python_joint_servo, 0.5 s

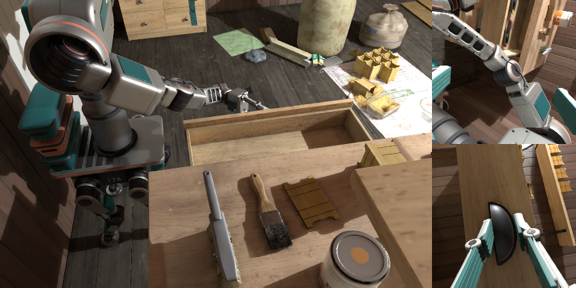R joints 56 -12 -99 34 43 -152 88, 656 -186 47, 54 -83 15, 1 19 98, 32. L joints 78 63 -60 126 -76 65 -142, 441 110 333, 0 -85 -53, 0 -53 85, 144. Torso joints 232. Camera 365 -1098 884, 7 69 -72, 99 -15 -4
right.servo_j([0.973, -0.201, -1.726, 0.598, 0.746, -2.654, 1.533])
right.gripper.move(0.032)
left.servo_j([1.366, 1.099, -1.053, 2.198, -1.328, 1.128, -2.481])
left.gripper.move(0.144)
torso.move(0.232)

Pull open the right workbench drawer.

right.servo_j([0.973, -0.202, -1.724, 0.596, 0.744, -2.653, 1.531])
right.gripper.move(0.072)
